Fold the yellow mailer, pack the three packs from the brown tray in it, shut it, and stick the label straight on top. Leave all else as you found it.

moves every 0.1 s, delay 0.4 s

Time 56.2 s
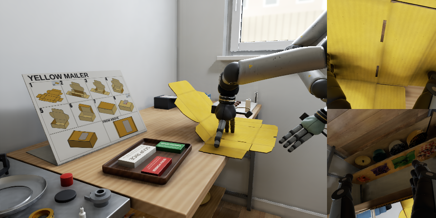C511 R639587484449581529430480431126t500425645i523574647m500574647r477574647e658491534 L557574463494600503459501409126t500603625i523397628m500398629r477397628e619493407

Lm500502501
Li500503502
hold
R494498503 L503508500i500504503m500502502r500501501
R484497507500501500500 L503509500
R482490509 Lt500499501m500502502
R489479506 L503510500i500504503m500503502
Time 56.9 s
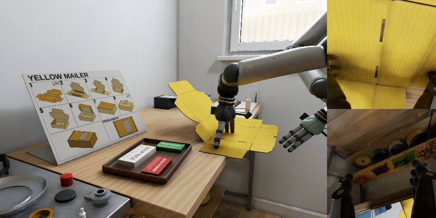C511 R639587484449581529430480431126t500425645i523574647m500574647r477574647e658491533 L557575463494600504459501409126t500603624i523396627m500396628r477397628e619493407

R492472505 Lm500504502
R490472506 Li500505504
R486472508499500500500 Lt500498501m500503502
R483473509498501498500r500503498e527507521
R481476509497501495500r500504498e533510519 Lm500502501
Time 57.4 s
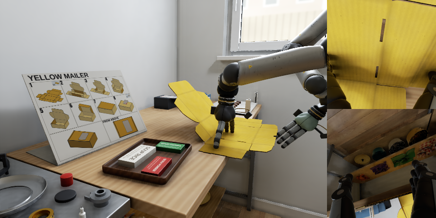C511 R634581487450581529430481432126t500425645i523574647m500574647r477572647e661491540 L557575463494600504459502409126t500603624i523396627m500397628r477397628e618492407

R482481510495501493500e535513511 Li500505504
R481483510495501492500r500506498e537519498
R480486510495501492500r500507497e537523485 Li500506504
R479490511495501492500r500508497e532524473
R478493512495501492500r500509497e525524460
